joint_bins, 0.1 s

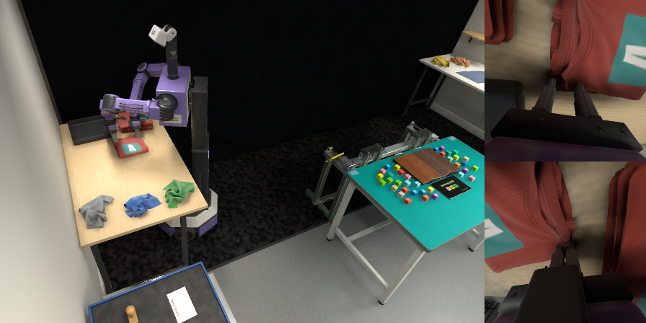R joints 72 37 71 118 -93 -74 86, 328 -55 820, -5 15 -99, 36 -92 -16, 8. L joints 97 0 48 79 90 72 -105, 462 19 834, -8 16 -98, -44 88 18, 38. Torso joints 810. Base. Camera -214 1806 2219, -9 -75 -65, -100 4 8

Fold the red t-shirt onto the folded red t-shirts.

128 128 128 128 128 128 128 13 128 128 127 128 127 128 128 102 128 128 128 128
